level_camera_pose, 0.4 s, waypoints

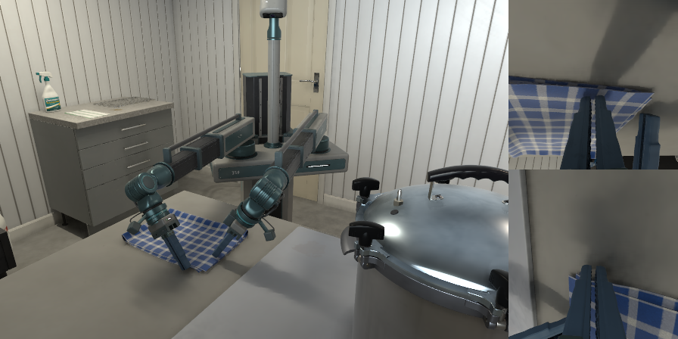R -192 576 814, 49 82 -31, -66 58 48, 4. L -109 575 874, -57 81 13, -23 0 -97, 4. Camera 597, 0 35 94, 100 1 0
R452644453549582469434558548004 L473644469443581513477500403004

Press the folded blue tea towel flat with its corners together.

R452644453549582469434558548007 L472645469446583513477500403007
